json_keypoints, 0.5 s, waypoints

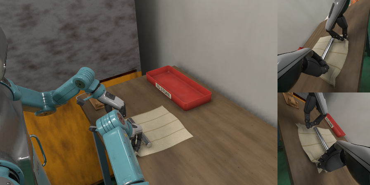R 455 27 895, 0 1 -100, 87 49 0, 0, tips 15 35 125, 22 47 125, 7 47 125. L 454 184 915, -1 0 -100, -86 51 1, 0, tips 15 -47 123, 22 -51 126, 4 -47 124. Base. Camera 224 -611 1547, 33 78 -52, 89 -44 -9
{"right": {"points": [454.5, 26.0, 1015.3, 445.8, 21.8, 895.3, 463.3, 31.6, 895.3], "thumb": [15.0, 35.5, 125.2], "index": [21.5, 47.3, 124.7], "middle": [6.6, 47.2, 125.5]}, "left": {"points": [455.1, 183.8, 1034.6, 445.3, 188.9, 914.7, 462.5, 178.7, 914.6], "thumb": [14.5, -47.4, 122.6], "index": [22.2, -51.4, 125.7], "middle": [4.5, -46.7, 123.7]}, "base": [0.0, 0.0, 0.000]}

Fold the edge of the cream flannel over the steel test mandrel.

{"right": {"points": [453.6, 25.8, 1010.6, 445.3, 20.9, 890.5, 462.8, 30.6, 890.6], "thumb": [18.7, 67.9, 111.1], "index": [18.1, 28.2, 115.0], "middle": [4.8, 37.3, 119.6]}, "left": {"points": [456.6, 183.4, 1034.0, 446.8, 188.5, 914.1, 464.0, 178.3, 913.9], "thumb": [17.2, -62.5, 115.5], "index": [19.1, -36.3, 119.4], "middle": [4.6, -45.1, 122.3]}, "base": [0.1, 0.0, 0.000]}
